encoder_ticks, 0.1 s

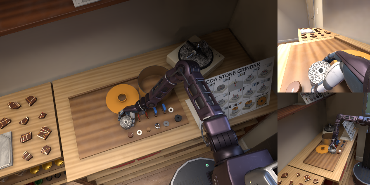R joints -9 101 -43 102 117 16 35, 410 -452 40, 42 48 -77, 75 -66 0, 67, tips 13 -3 105, 20 78 106, 5 76 105, -8 33 55, -18 33 50. Torso joints 631. Base. Camera 369 -9 1156, -5 -47 -88, -97 24 -7
1945,3198,1558,3210,3381,2235,2446,67,13,-3,105,20,78,106,5,76,105,-8,33,55,-18,33,50,631,0,0,2048

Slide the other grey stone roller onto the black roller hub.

1945,3197,1559,3210,3381,2235,2445,47,14,26,104,19,62,105,5,61,103,-8,34,52,-17,33,46,631,0,0,2048
